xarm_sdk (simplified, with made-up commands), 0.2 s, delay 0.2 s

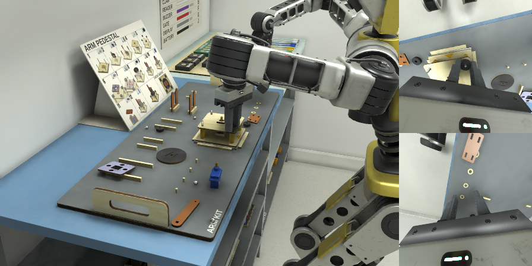R 382 -243 104, 0 0 -100, 84 54 0, 38. L 383 60 79, 0 0 -100, 38 92 0, 22. Base. Camera 97 1110 588, 31 -84 -44, -94 -35 1
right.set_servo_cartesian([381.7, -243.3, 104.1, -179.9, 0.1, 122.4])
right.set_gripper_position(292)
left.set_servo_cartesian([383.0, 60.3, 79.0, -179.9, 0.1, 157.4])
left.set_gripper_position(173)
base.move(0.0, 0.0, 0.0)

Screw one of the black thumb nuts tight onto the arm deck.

right.set_servo_cartesian([381.8, -243.4, 104.0, -179.9, 0.1, 122.4])
left.set_servo_cartesian([383.0, 60.3, 78.0, -179.9, 0.1, 101.8])
left.set_gripper_position(110)
base.move(-0.1, 0.0, 0.0)
